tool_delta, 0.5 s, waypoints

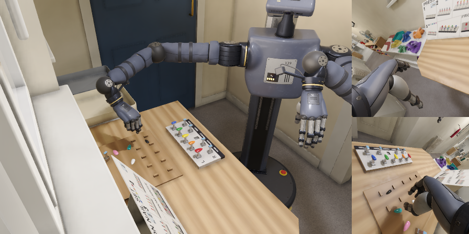R -194 767 954, 0 100 0, 85 0 -52, 12, tips 15 27 124, 15 66 125, 7 44 74, -10 41 66, -21 39 60. L 390 597 720, 0 100 0, 18 0 98, 96, tips 15 12 123, 21 -106 124, 4 -106 125, -13 -107 122, -28 -104 102. Base. Camera 873, -1 59 81, 100 2 0

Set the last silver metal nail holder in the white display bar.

R477491500500499588500t500500500i500500500m500500500r500499500l500500500 L500499499
